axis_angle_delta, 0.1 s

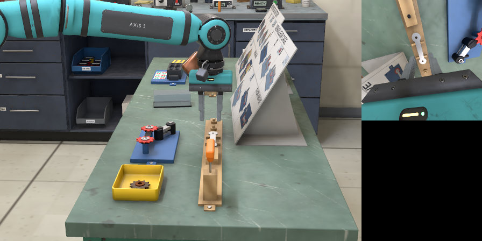R 771 221 82, 0 -1 -100, -100 2 0, 33. Camera 786 -1182 556, -6 94 -33, 100 6 -1

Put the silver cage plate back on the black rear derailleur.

position: 0.6 0.2 -2.2; rotation: 0.17 -0.34 0.93 1.0
